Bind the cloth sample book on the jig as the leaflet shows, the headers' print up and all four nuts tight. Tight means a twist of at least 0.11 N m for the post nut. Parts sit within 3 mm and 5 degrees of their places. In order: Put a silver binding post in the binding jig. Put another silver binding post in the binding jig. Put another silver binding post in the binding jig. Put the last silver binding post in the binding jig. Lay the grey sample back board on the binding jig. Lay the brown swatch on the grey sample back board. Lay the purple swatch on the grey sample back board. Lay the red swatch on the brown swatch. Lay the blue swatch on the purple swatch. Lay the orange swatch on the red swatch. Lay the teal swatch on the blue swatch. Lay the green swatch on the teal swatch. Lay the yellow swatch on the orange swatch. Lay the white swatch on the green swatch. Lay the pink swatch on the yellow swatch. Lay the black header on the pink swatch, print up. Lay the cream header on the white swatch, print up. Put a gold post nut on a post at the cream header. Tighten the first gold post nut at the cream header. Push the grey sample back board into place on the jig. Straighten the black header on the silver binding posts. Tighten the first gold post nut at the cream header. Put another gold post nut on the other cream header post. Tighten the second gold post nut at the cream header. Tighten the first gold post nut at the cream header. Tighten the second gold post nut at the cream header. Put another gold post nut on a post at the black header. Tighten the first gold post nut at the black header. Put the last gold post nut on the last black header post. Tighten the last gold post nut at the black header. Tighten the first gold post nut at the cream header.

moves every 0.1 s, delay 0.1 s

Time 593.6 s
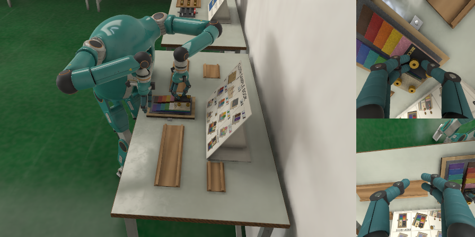C540 R462705513501600500511500599023t500479645i512519646m488520647e390661494 L501727568500600500585500553022t500520645i512480646m488481646e545663629

hold
Lt500496500i500503500m500504500
Li500504500m500505500
Lt500496500
Lt500496500i500504500m500504500
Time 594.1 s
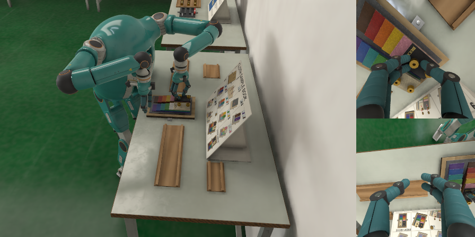C540 R462705513501600500511500599023t500479645i512519646m488520647e390661494 L501727568500600500584500554018t500518645i512482646m488484647e545663629

Li500504500
Lt500499500i500501500m500501500
Lt500496498i500503499m500504498
Lt500492496i500506497m500507497
Lt500491496i500507497m500508497
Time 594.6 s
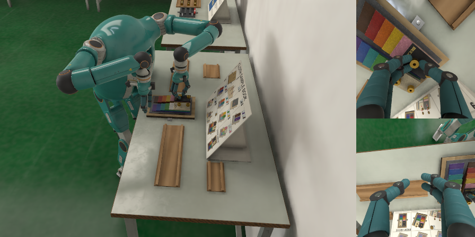C540 R462705513501600500511500599023t500479645i512519646m488520647e390661494 L501727568500600500584500554012t500515645i512485646m488486647e545663629

Lt500491496i500507497m500508497
L500500500500501500500i500506498m500508497
L500500500500510500500
L500499500500522500500t500492497
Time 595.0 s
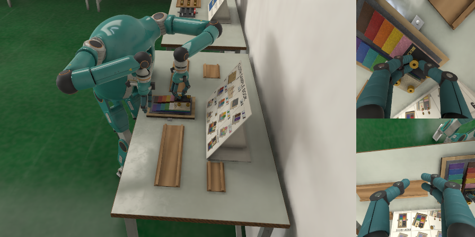C540 R462705513501600500511500599023t500479645i512519646m488520647e390661494 L501727568500600500585500552009t500513644i512486645m488487646e545663629

L500499500500535500500
L500500500500545500500t500493498i500504499m500506498
L500499499501549500500t500495498i500503499m500505498
L500499499501551500500
